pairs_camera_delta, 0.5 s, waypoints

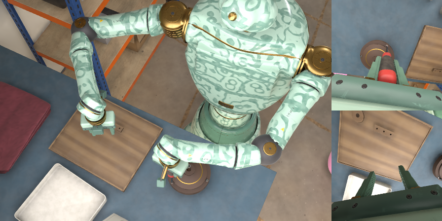R -225 76 1481, 4 44 90, 100 -7 -1, 58. L 19 206 1406, 4 43 90, -84 -47 26, 29. Base. Camera 1545, -4 -44 -90

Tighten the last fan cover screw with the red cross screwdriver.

R: position x=+0 y=+0 z=+0 | L: position x=+0 y=-2 z=-4 rotation rx=+1.8 ry=+20.1 rz=+41.0 grip=-10 | base forward=+0 left=+0 turn_left=+0.0
